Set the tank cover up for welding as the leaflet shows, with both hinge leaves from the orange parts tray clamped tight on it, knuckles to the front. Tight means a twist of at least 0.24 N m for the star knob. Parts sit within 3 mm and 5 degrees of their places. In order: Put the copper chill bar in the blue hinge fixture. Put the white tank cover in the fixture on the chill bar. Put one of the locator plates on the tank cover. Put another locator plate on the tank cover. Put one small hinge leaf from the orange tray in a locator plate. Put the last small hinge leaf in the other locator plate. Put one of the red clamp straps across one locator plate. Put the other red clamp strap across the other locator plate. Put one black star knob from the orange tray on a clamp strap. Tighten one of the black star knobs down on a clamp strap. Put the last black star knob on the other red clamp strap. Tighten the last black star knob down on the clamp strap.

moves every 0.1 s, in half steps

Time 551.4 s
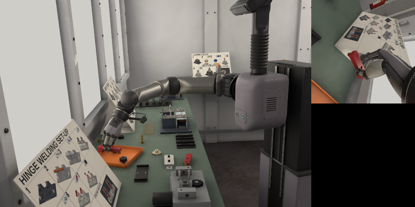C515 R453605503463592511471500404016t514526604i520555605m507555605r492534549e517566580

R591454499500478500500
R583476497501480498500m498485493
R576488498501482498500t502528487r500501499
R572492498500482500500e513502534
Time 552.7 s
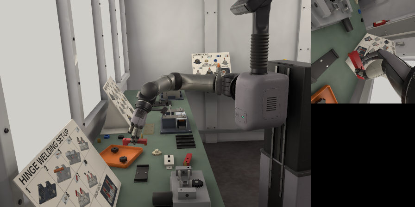C515 R476601504461592504489500401016t514526604i520555605m506555605r492536546e522563594

B494492466
B492489452
B490487442
B489485434
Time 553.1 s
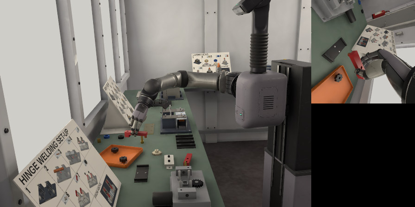C515 R476601528462592509476500403016t514526604i520555605m506555605r492536546e534563611

B489484430
B489484428
B488485430
B489486435
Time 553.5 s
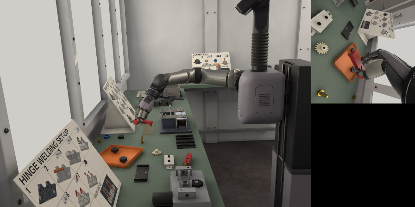C515 R482601566465592517455500410016t514526604i520555605m506555605r492536546e557563633

B491487443
B493489453
B494492466
B497496481
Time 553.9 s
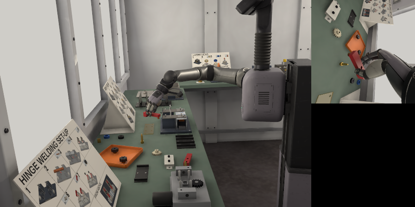C515 R491600590468592522443499418016t514526604i520555605m506555605r492536546e575563646

hold
hold
hold
hold
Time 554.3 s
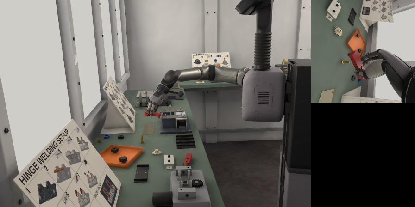C515 R492601591468592522442500419016t514526604i520555605m506555605r492536546e576563646

hold
hold
hold
R507498508500496500500
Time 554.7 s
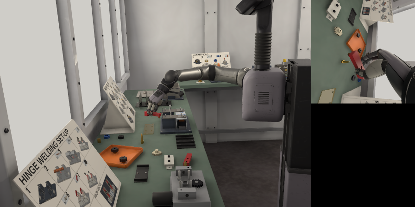C515 R492601591468592522442500418016t514526604i520555605m506555605r492536546e576563646

R517498523500492500500
R532496549500482500500t501528487i499486495
R546496570500474500500
R553496583500464500500
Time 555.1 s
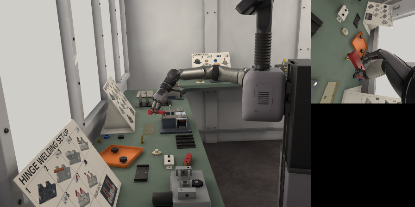C515 R498601600466592518452500412016t513526604i521555605m506555605r492536546e583563651

R554496586501460498500e570516535
R555496584501456498500e561516526
R553498583501456498500e553514520
R554498586501456498500e551512516
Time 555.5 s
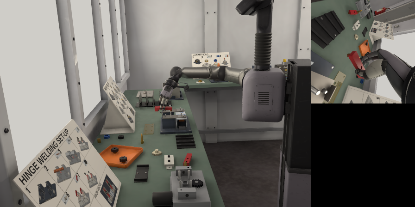C515 R507601615463592510476500403016t512526604i521555605m507555605r492536546e595566656

R555502591501456498500t503527488i497488496
R555510589501462498500
R549520581500468500500
R535530553500480500500
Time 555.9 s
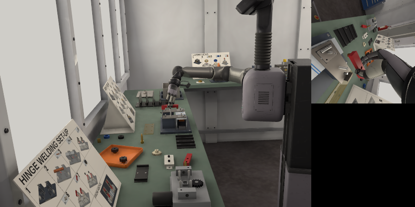C515 R516603630461592501498500400016t513526604i520555605m506555605r492536546e602567658

R518532526t503528487i498486496
R506524506
hold
R501500498501500498500
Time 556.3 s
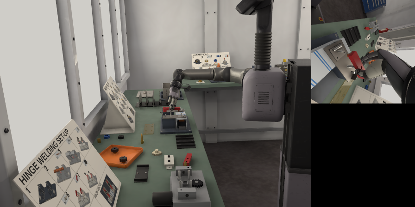C515 R517607632462592500500500400016t513526604i520555605m506555605r492536546e604568658

Rt503527488i498487495
hold
Rt503526488i498488495m498485493
hold
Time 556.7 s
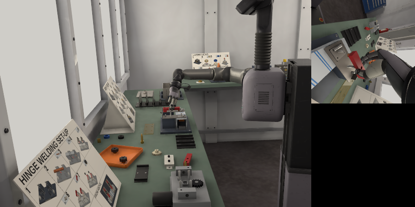C515 R517607633462593500500501400016t513526604i520555605m506555605r492536546e604568658

Rt504527488i498487496
Rt504530485i498485495m499483492
Rt504532483i498484494m499482491
Ri498483494
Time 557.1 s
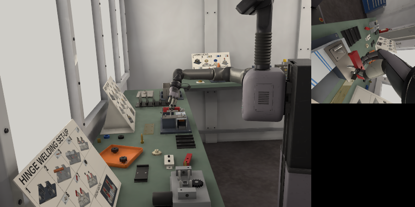C515 R517607633462593500500501400016t514527604i520555605m505555605r492536546e604568658

Rt503531484
R502500496499502497500
R504504497498502495500
R504508497498502495500
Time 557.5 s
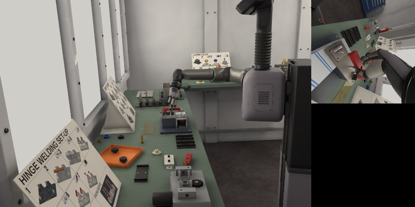C515 R517607632464593500500500400016t514527604i521555605m505555605r492536546e604568658

R501510498t503530485i497484494m499483492
R501512498
R501512498
R501514498
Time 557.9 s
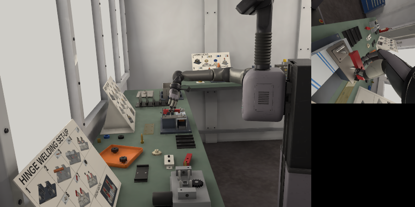C515 R517610632465594500499500400016t514527604i519556605m503554605r492536546e603569658

R501514498
R501514498501500503500t502531484i499483494
R501514498500500504500
R501516498500500504500
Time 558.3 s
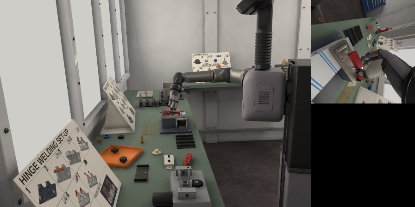C515 R517612632463593500499500400016t514526604i520555605m503554604r492536546e604569658

R501518498500500504500
R499518497
R499518497t503533483
hold
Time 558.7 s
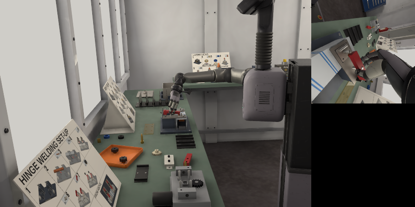C515 R517613632460592500499499400016t512526604i520555605m502554604r492536546e605570658

hold
R498508499
R498498499
R498488499
R498476499
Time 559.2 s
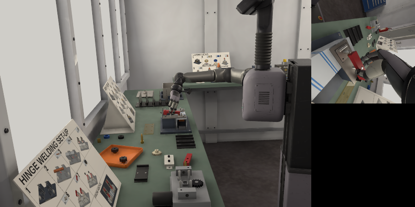C515 R517612633461592500499500400016t512526604i520555605m502554604r492536546e605569658

R499468497
R500468496
R500478496
Rt502532484
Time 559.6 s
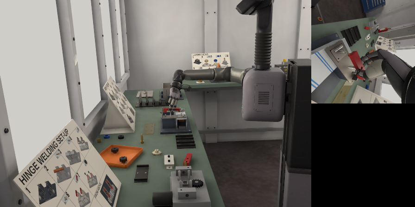C515 R517608632462592500499500400016t512526604i520555605m503554605r492536546e605568658

hold
hold
hold
hold
hold
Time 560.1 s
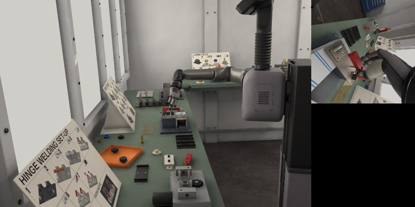C515 R517607632461592500499499400016t512526604i520555605m503554605r492536546e605568658

R501500498500498496500
R503502499501498489500
R503504499
R502508496501498494500
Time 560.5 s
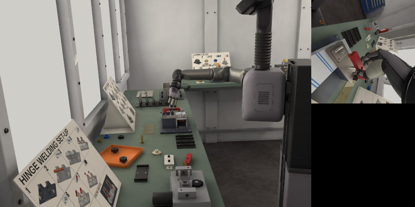C515 R517608633465594500500500400016t512526604i520555605m503554605r492536546e603568658

R502510496
R502512496
R501514498e498512499
R501516498
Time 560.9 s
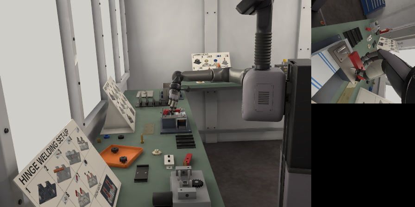C515 R517611633466594500501500400016t512526604i520555605m503554605r492536546e603569658

R501516498
R501514498501500503500
R502514496502500505500
R502514496501500507500
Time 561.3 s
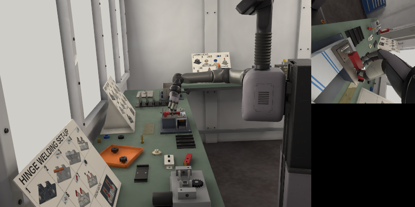C515 R517614632465594500501500400016t512526604i520555605m503554605r492536546e603570658

hold
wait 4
R501500498t501517494i498491497m501491496
Rt501500500i500499500m500499500
Rt500499500i500502500m500501500
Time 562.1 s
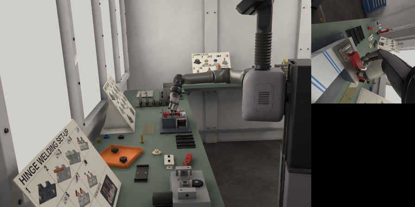C515 R518615632463593500501500400019t512524604i520555605m503555605r492536546e604571658

Rt500498500i501503500m499503500
Rt500497500i500504500m499504500
Rt500491500i500508500m500508500r500499502
Ri500506500m502507500r500498505
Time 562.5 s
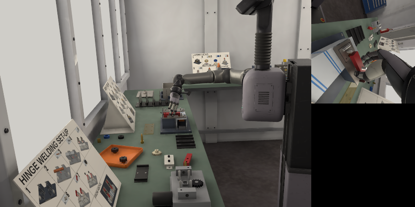C515 R518615633463593500501500400030t512519604i520562605m502561605r492535547e604571658

Rt501494500i500503500m503504500r500498507
Rt501498500
Rr500500504
R501492498
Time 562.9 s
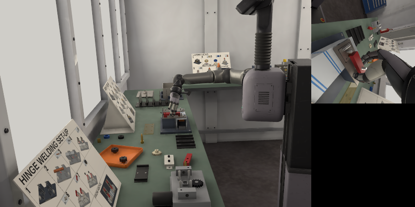C515 R518615633463593500501500400036t512515604i520563605m505564605r492534554e604571658

R501480498
R501460485503498499500r500500501
R504440463507494499500
R507436433512486499500
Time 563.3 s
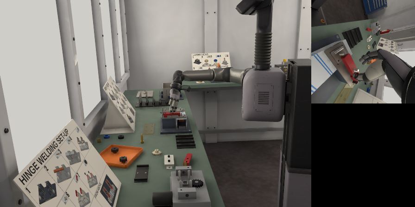C515 R518608629464593501503502400036t512515604i520563605m505564605r492534555e604569658

R509442403516478500500
R511458383517470498500t500499500i499501500m500501500e458488489
R513474375516464500500e447494485
R514488373513460500500
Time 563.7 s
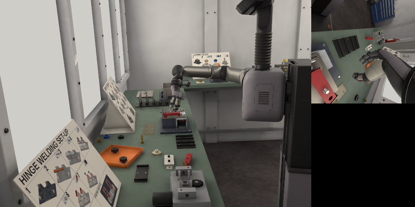C515 R520601610463593504521512403037t512514604i520564605m505564605r492534555e597566657

R514496373512458499500i500501500
R514498373510456499500
R514498373507456499500e421496464
R513500375504454500500e422502455
